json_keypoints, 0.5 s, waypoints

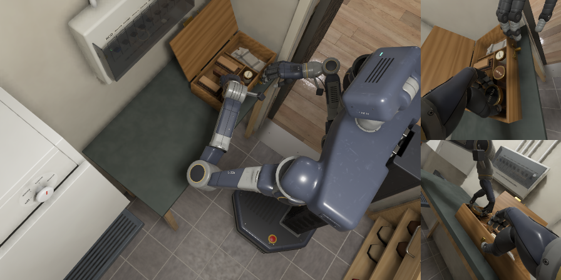R 362 -191 965, 46 33 -83, 67 48 56, 46, tips 15 16 125, 21 77 125, 4 78 125, -12 78 121, -27 80 109. L 469 -60 943, 11 7 -99, -50 87 0, 50, tips 16 -11 124, 21 -76 126, 4 -76 126, -12 -69 122, -28 -71 109. Base. Camera 156 540 2120, 20 -31 -93, -79 -61 3
{"right": {"points": [307.4, -229.7, 1064.6, 339.9, -206.7, 946.7, 384.2, -174.8, 983.5], "thumb": [15.4, 16.3, 124.5], "index": [21.2, 76.8, 124.9], "middle": [3.8, 77.5, 125.2], "ring": [-12.3, 77.7, 121.5], "little": [-27.3, 79.8, 109.3]}, "left": {"points": [455.9, -67.4, 1061.6, 451.9, -29.3, 942.6, 486.8, -89.8, 942.6], "thumb": [15.6, -11.3, 124.4], "index": [20.9, -75.8, 125.6], "middle": [4.0, -76.4, 125.8], "ring": [-12.2, -69.0, 121.7], "little": [-27.9, -71.0, 109.4]}, "base": [0.0, 0.0, 0.000]}

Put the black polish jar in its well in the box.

{"right": {"points": [308.1, -229.9, 1064.4, 340.3, -207.0, 946.2, 385.3, -174.6, 983.7], "thumb": [15.3, 16.5, 124.5], "index": [21.2, 76.9, 124.9], "middle": [3.9, 78.2, 125.1], "ring": [-12.3, 77.8, 121.4], "little": [-27.4, 80.0, 109.2]}, "left": {"points": [456.0, -66.1, 1058.0, 455.6, -34.4, 939.0, 483.3, -82.2, 939.0], "thumb": [16.3, -32.3, 121.3], "index": [20.2, -63.7, 123.5], "middle": [3.7, -68.4, 124.2], "ring": [-12.2, -68.7, 121.7], "little": [-28.0, -70.8, 109.4]}, "base": [0.5, 0.0, 0.000]}
